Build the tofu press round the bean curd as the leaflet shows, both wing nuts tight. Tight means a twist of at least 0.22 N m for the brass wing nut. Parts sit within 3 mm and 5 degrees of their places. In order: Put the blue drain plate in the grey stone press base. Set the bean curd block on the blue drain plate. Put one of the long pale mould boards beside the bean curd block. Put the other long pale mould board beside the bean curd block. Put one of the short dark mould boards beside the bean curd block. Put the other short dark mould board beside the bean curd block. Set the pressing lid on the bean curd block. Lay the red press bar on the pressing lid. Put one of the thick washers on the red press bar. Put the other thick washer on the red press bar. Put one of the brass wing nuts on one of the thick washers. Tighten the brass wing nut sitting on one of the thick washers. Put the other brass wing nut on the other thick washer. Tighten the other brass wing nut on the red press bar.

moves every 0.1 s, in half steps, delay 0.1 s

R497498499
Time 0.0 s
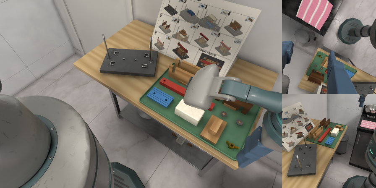C553 R546588274500600500410500543090e486450276

E490500
E465500
E431500
E400500
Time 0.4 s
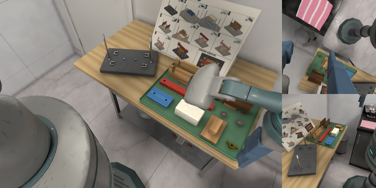C553 R546588274500600500410500543090e486450276

E381500
E380500
E398500
E431500
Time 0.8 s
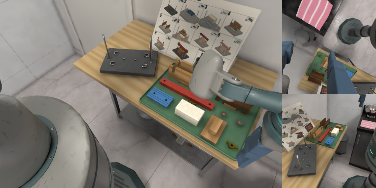C553 R546588274500600500410500543090e486450276

hold
hold
hold
hold
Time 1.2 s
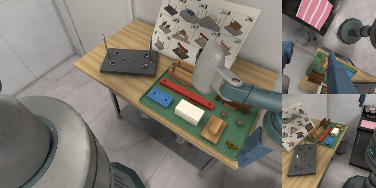C553 R546588274500600500410500543090e486450276

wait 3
E509504
E531514
E563528
E595542
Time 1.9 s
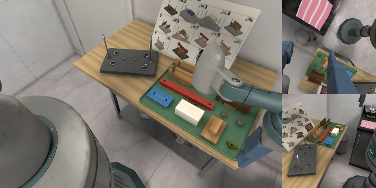C553 R546588274500600500410500543090e486450276

E623555
E642563
E652568
E651567
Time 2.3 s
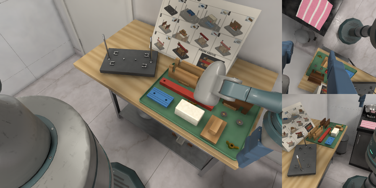C553 R546588274500600500410500543090e486450276

E639562
E617552
E586538
E551523
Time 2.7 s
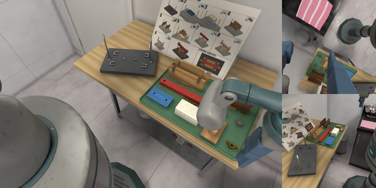C553 R546588274500600500410500543090e486450276

hold
hold
hold
hold
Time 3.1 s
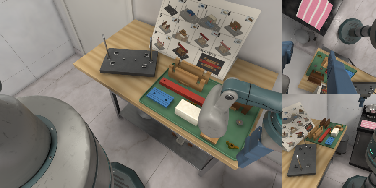C553 R546588274500600500410500543090e486450276

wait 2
R494500505500496500500
R489504514500492500500
R483510525500488500500
R480516533500484500497
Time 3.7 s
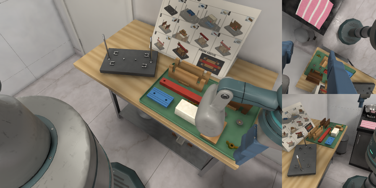C553 R544590277500600500408500538090e486450277

R476522540500478500507
R473524547502474499500
R467526555502472499500
R466528559500470500497
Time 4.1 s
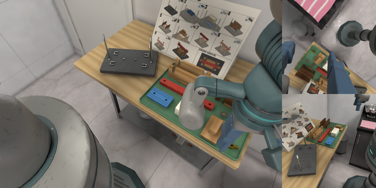C553 R539595288500600500402500520087e487451283

R465530558500468500500
R466530558502468500496
R465530559502470500500
R465530561502470500500
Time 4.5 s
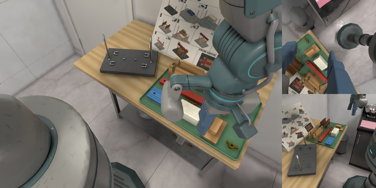C553 R532603301500600499400500497083e489453291

R466530561502468500500
R469530559500468500496
R469530558500470500500
R467530558502470500500
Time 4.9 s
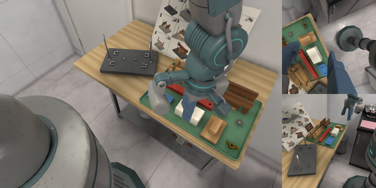C553 R525610314500600499404500473079e491457301

R465530559502468499500
R465530560503468499497
R465530559502470501500
R467530560502470501500
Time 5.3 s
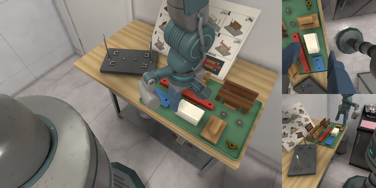C553 R519617327500600499413500451076e492462312

R467530560500470500500
R467528560500470500497
R468526556503470500500
R469524552503472500500
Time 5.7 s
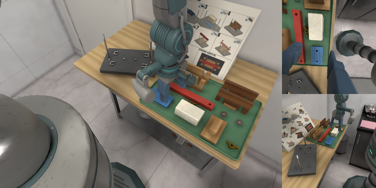C553 R512624340501600499426500433073e491468324

R472522542500476500500
R479516535500482500500
R485512525503486500500
R489508518503490500503
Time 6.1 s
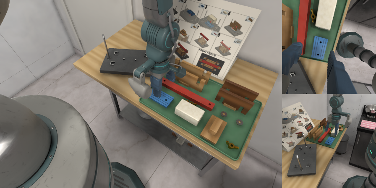C553 R508628348501600500437500423073e489472331

R492504509500494500503
R495500504500498500503
R497496500500500500496
hold
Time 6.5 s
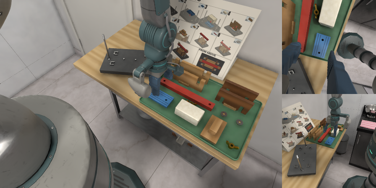C553 R507629349500600500439500421076e489472332

hold
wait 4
R496496498
hold
hold
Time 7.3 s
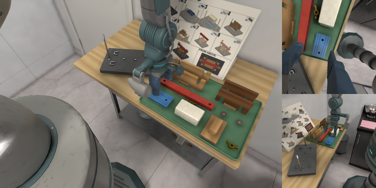C553 R507628349500600500439500421072e489472332

hold
R497504500
R498510501498500501500
R500518503
R500524503497502502503
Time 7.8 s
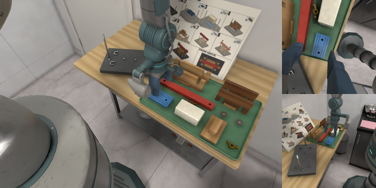C553 R507630349500600499439499421072e490474334

R498532501495502504503
R500536503497500505503
R500538503498500504503
R500538503498500501496
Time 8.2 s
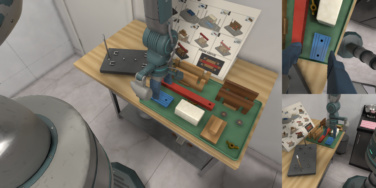C553 R507638350496600496438495422075e494482337

R498534501
R496528501500500500500
R497520500500500500505
R498512501
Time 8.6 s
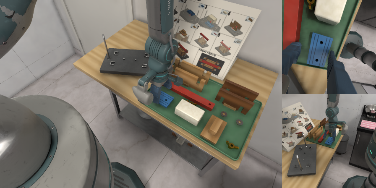C553 R507645350496600495438494422074e496488340

R497506500
hold
hold
R499496498
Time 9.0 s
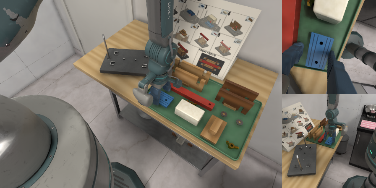C553 R507647351496600495438494421071e496489340

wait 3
R497498500500500500460
R498500501500500500460
R500500500500500500460
R499498498
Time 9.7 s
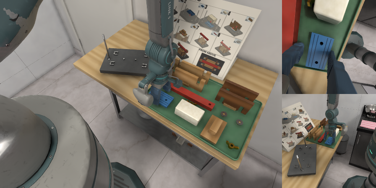C553 R507647351496600495438493421057e496490340

R497496500500500500460
R497496500500500500490
R497496500500500500490
R499498498502500499490
hold
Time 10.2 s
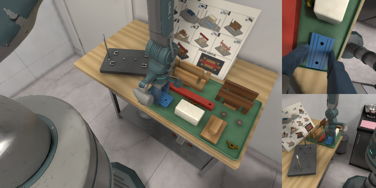C553 R507647351495600495438493422057e496489340

hold
hold
hold
R497488500
R497478500
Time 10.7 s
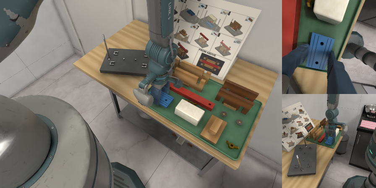C553 R507647351496600495438494421057e496489340

R496470501499500498500
R494464502
R487458513497496500500
R475460523498490501500
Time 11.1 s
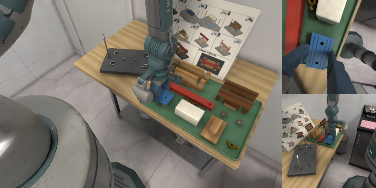C553 R507641351496600495439494421057e492483339

R461474535500484500500
R454488541500482500500
R451496545500482500500
R450498548501480502500
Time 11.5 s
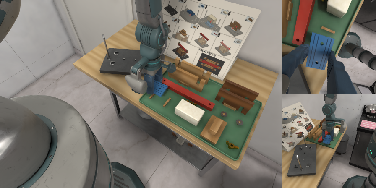C553 R499636359497600493448493415057e483480345

R448498546501480502500
R449498545500480500500
R450496544502482499500
R453496547503482501500
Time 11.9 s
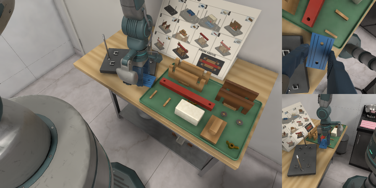C553 R488636370498600493462493408057e474481351

R457496549501482502500
R461498552501484502500
R468498558502486499500
R474500562502486499500
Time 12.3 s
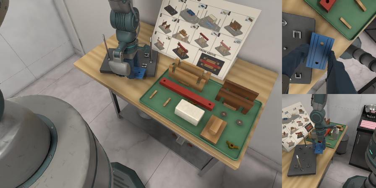C553 R479636381498600493473493404057e466482357

R481502561500488500500
R488502562500492502500
R495502562502494502500
R499502555502496500500
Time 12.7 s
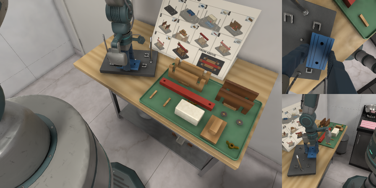C553 R476637395499600492481492402057e462487362

R503500546502498500500
R503500538502498500500
R503500528
R503500520
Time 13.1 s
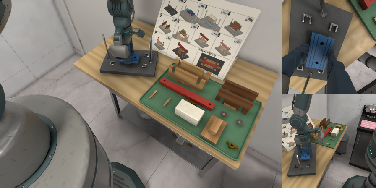C553 R476638405499600493483493402057e461491364

R501498508
R500498502
hold
hold
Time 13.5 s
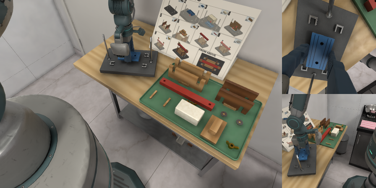C553 R477638407499600493483493402057e461492364

hold
hold
R502496498
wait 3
R499500496
R499502496500498500500
R500506498
R498508500
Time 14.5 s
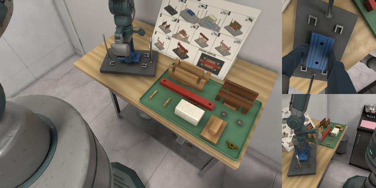C553 R477639407499600493484493402057e461493365

R498508498
R500508498
R502508498
R502510498
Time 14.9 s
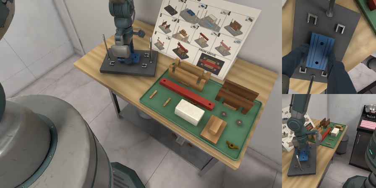C553 R477641407499600493484493402057e461495366

R500508498
R500494498
hold
R500492498
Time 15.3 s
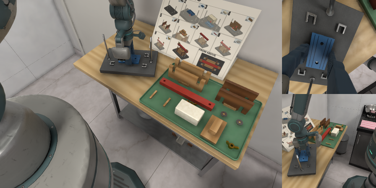C553 R477642407499600493484493402057e461494366

hold
hold
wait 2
R500498498
R500500500
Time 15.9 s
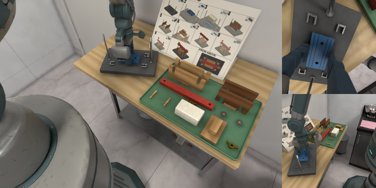C553 R477642407499600493484493402057e461495366

R500502500
R500502500
R500500498
R500500498
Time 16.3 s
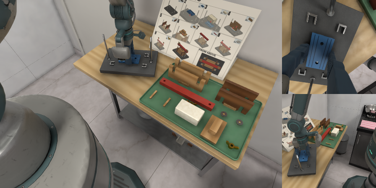C553 R477643407499600493484493402057e462496366

R500502498
R500502498
R500500498
R500500498
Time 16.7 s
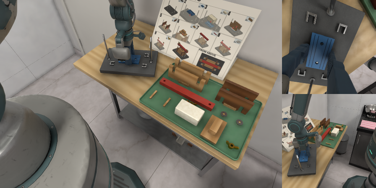C553 R477643407499600493484493402057e462496366

R500502498
hold
hold
R500500498
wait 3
